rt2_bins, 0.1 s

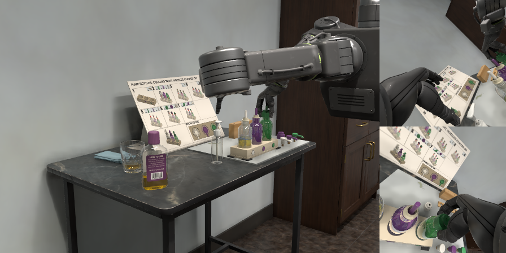R 442 -125 140, -2 2 -100, 94 -35 -2, 25, tips 2 20 103, 21 55 105, 6 60 106, -8 36 48, -18 35 44. L 476 135 220, 48 -43 -77, -57 51 -64, 80, tips 13 7 104, 18 -86 105, 3 -85 106, -11 -86 103, -24 -86 87. Base. Camera -310 1153 397, 65 -73 -20, -75 -66 -1

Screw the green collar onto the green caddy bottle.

0 128 126 128 125 126 46 220 129 127 128 128 128 128 128 128 128 128 128 128 128 127 129 128 128 128 128 128 128 2 128 128 128 128 128 128 128 128 128 128 128 128 128 128 128 128 128 128
